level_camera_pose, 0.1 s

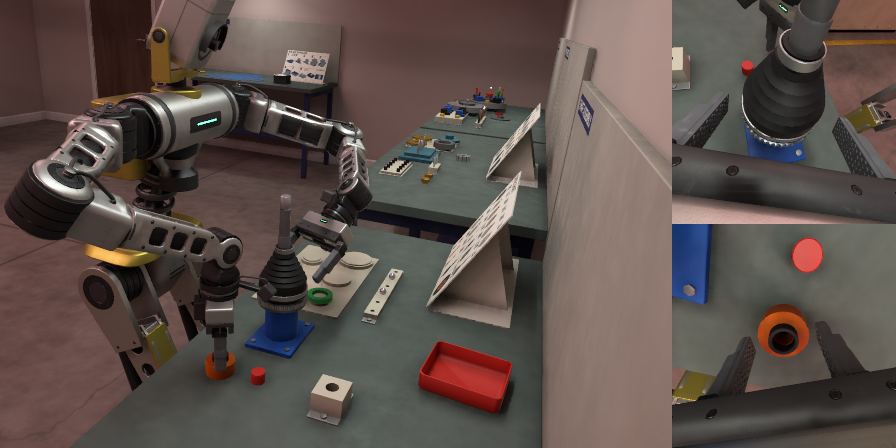R -172 590 857, 0 100 0, 18 0 -98, 64. L -47 480 1013, -54 57 -61, -75 0 66, 110. Base. Camera 632, 2 35 94, 100 -7 0
R457647464500600500518500402064 L488620503446557439425500566110 B500500500

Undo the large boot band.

hold
